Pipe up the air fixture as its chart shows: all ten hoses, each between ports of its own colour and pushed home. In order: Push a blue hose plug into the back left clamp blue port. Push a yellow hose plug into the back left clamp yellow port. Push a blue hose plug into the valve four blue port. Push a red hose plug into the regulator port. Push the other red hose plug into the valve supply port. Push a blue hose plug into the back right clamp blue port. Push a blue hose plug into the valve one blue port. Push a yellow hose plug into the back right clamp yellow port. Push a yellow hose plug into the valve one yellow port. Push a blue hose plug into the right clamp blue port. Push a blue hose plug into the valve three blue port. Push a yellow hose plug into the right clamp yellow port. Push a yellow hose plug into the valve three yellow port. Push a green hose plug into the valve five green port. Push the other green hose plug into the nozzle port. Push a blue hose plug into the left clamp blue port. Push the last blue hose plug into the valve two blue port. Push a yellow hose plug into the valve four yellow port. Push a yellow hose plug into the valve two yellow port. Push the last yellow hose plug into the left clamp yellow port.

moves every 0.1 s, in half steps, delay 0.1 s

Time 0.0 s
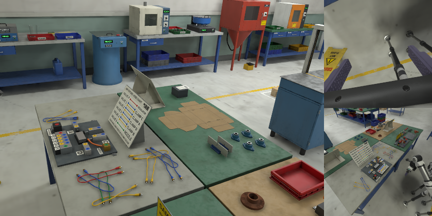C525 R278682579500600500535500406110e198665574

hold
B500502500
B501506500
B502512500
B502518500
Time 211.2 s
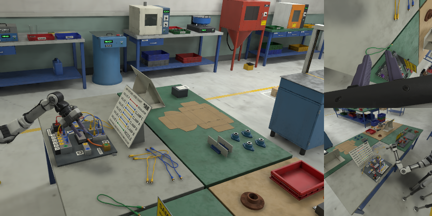C525 R412692562562572468579443524027e302701575

R565510473468492516500
R565516473468492517503
R565518475469494519500
R565520475470494521500
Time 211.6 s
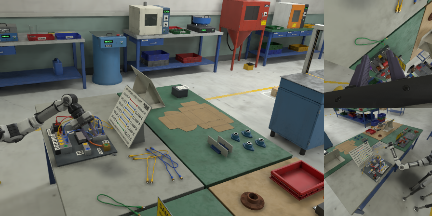C525 R424694558556570456583458538032e315697571

R562524478471494523500
R561526481471494523500
R560528484471494525500
R558528484474494526500
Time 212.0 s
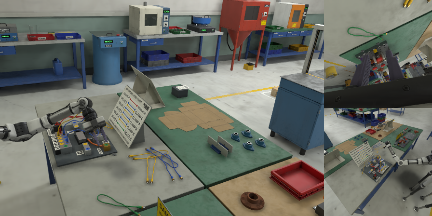C525 R436699553546568443586481547030e330691566

R548522486481496521500
R535516490487498516505
R518510497
R506504500499498503500
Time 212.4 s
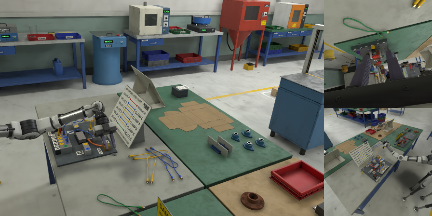C525 R445703551538566435587500550030e340683559

R501500502500498500497
hold
hold
R500500500502500499507
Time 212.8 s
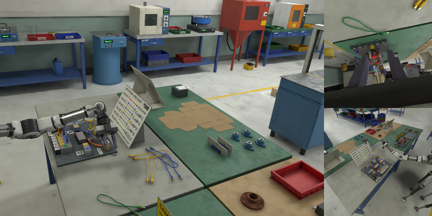C525 R446704551538566435586500551035e340683559

hold
hold
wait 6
R501500502
hold
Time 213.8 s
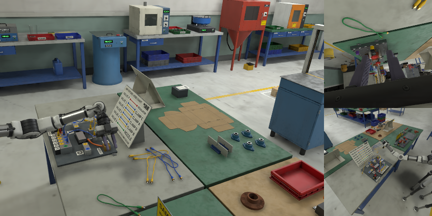C525 R446704551538566436586500551032e340683559

hold
hold
B503500500
B511498500
B523496500
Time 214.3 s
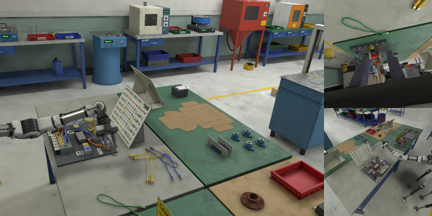C525 R448703552539566436586499551032e342683560

B535493500
B546492500
B556490501
B563489501
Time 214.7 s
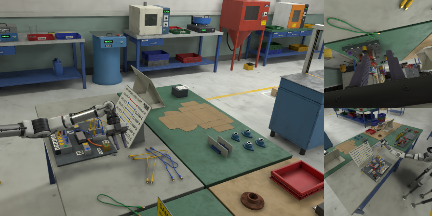C525 R467703556539566436586500551032e359683563

B567488501
B568488500
B568488500
B566488501
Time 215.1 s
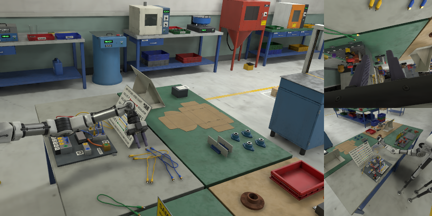C525 R492704561538566436586500551032e386683568

B562489501
B554490501
B545492500
B534494500
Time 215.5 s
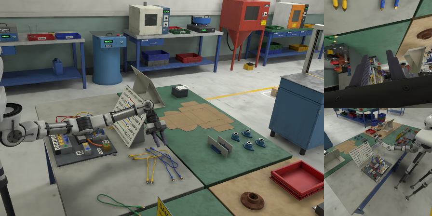C525 R516704566538566436586500551032e409683573

B523496500
hold
hold
R497496499
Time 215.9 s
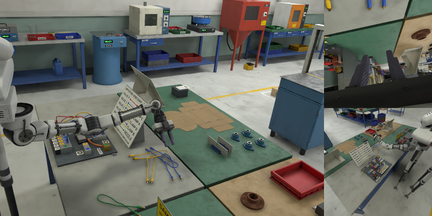C525 R520704567538566436586500551032e415683574

hold
hold
hold
hold
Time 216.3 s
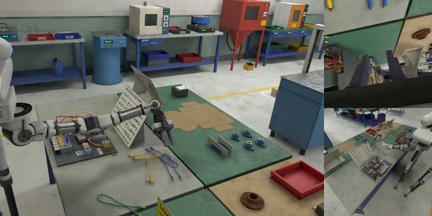C525 R520704567539566436586500551032e414683574

hold
R500508500e500508500
R500522500e500522500
R500538500e500538500
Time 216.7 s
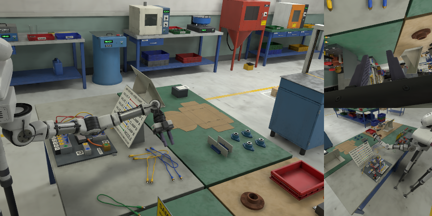C525 R520706567539566436586500551032e414685574

R500550500e500548500
R500558500e499552498
R500552500e499546498
R500542500e500540500
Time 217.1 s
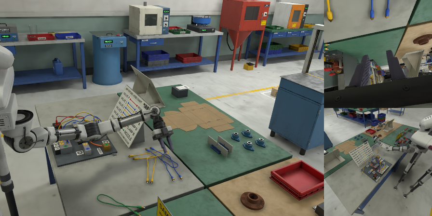C525 R520717567539566436586500551032e414694574

R500540500e500540500
R500540500e500542500
R500542500e500542500
R500540500e500540500
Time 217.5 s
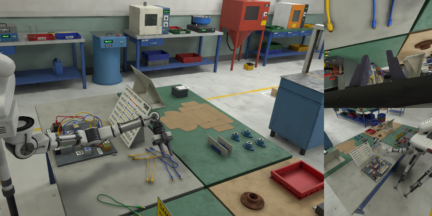C525 R520726567539566436586500551032e414703574

R500536500e500538500
R500526500e501534502
hold
hold
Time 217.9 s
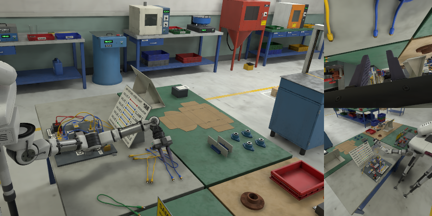C525 R520730567539566436586500551032e414709574

R500498500
hold
hold
R502506499500500500503
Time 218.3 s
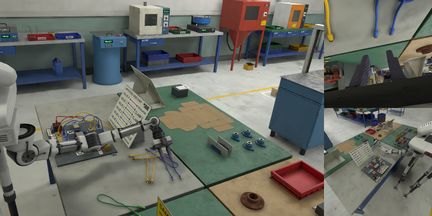C525 R520730567539566436586500551032e414709574

R510526487500506500500
R520550474497512499496
R526564470497516499500
R525562472497514499500
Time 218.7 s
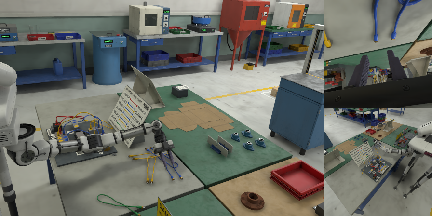C525 R523738563534565432589500545035e420707568

R516540482499510498500
hold
R501502502500500500500
hold
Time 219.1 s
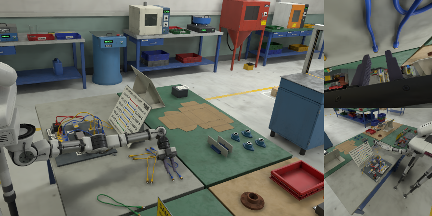C525 R525743561532564430591500541028e425703563

hold
hold
R500500500
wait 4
R497500499
hold
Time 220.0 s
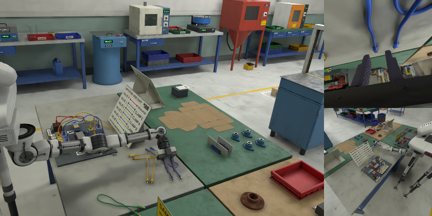C525 R525743561532564430591500541028e425704563

hold
hold
R501504493500502500496
R504508488
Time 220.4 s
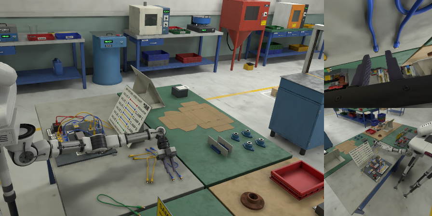C525 R525744560531564430591500541028e425704563

R505514481500504500500
R504518479500504500506
R506520478
R507520480
